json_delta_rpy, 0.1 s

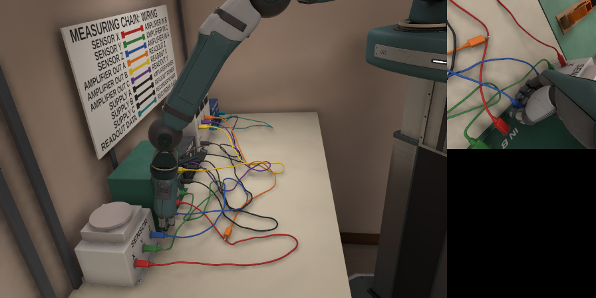R 623 -222 48, -12 -59 -80, 47 68 -57, 24, tips 16 27 124, 23 66 125, 5 66 126. Base. Camera 751 503 567, -34 -83 -44, -91 41 -9

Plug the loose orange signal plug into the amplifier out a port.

{"arm": {"position": {"x": -2.0, "y": 4.0, "z": 4.0}, "rotation": {"roll": 0.0, "pitch": 0.0, "yaw": 0.5}}}
